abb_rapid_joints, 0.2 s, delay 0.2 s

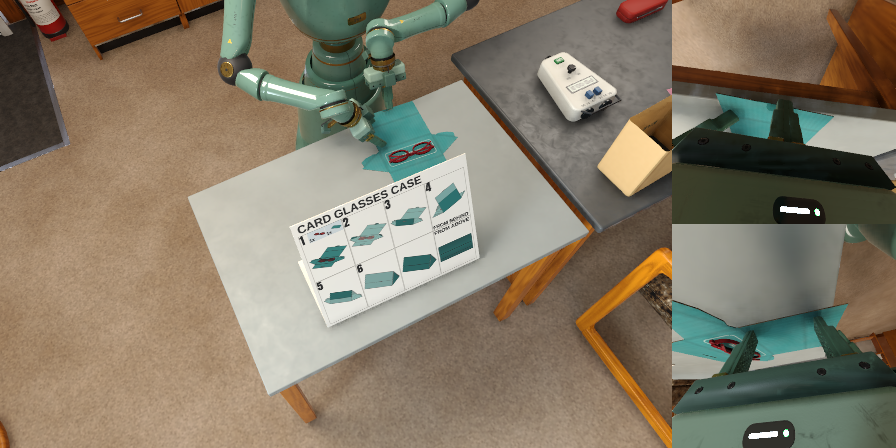R joints 30 32 -46 97 84 -75 -25, 433 -89 17, 7 58 -81, -99 13 0, 79. L joints 45 15 -86 107 52 -110 116, 356 -4 13, 37 -5 -93, 12 99 0, 0. Torso joints 325. Base. Camera 1249 -551 1201, -45 17 -88, 45 89 -6
T_ROB_R: MoveAbsJ [30.3,32.1,-46.5,96.7,84.1,-75.4,-25.2], vmax, fine, tool0;
T_ROB_R: g_MoveTo 79.2;
T_ROB_L: MoveAbsJ [44.6,14.9,-86.5,107.2,52.0,-110.2,116.4], vmax, fine, tool0;
T_ROB_L: g_MoveTo 0.0;
Set_torso [325.1];
Set_base [0.0,0.0,0.0];

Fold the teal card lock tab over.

T_ROB_R: MoveAbsJ [30.1,31.8,-46.7,96.2,83.6,-75.2,-25.5], vmax, fine, tool0;
T_ROB_R: g_MoveTo 79.3;
T_ROB_L: MoveAbsJ [44.6,15.0,-86.2,107.9,52.5,-111.0,116.8], vmax, fine, tool0;
Set_base [0.0,0.2,0.0];
